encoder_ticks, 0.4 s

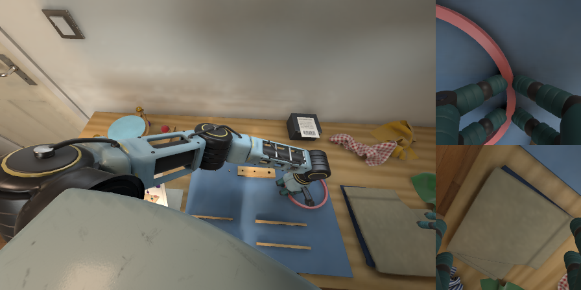R joints 58 95 -61 113 91 -85 -41, 378 -441 232, 0 0 -100, 50 87 1, 112, tips 19 -66 131, 19 66 131, -19 66 131, -19 -66 131. L joints 57 -12 -90 53 60 -77 15, 424 -111 20, 0 0 -100, -60 80 0, 2, tips 19 10 128, 19 -8 128, -19 -9 128, -19 10 128. Torso joints 758. Base. Head 29 57. Camera 114 30 664, 47 26 -84, 48 -88 0
2702,3128,1351,3337,3083,1079,1579,112,19,-66,131,19,66,131,-19,66,131,-19,-66,131,2701,1915,1024,2652,2728,1174,2223,2,19,10,128,19,-8,128,-19,-9,128,-19,10,128,758,0,0,2048,2374,2700

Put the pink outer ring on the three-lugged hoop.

2702,3128,1351,3337,3083,1079,1579,112,19,-66,131,19,66,131,-19,66,131,-19,-66,131,2704,1922,1026,2665,2729,1168,2227,0,19,1,124,19,7,120,-19,7,120,-19,-7,119,758,0,0,2048,2374,2699
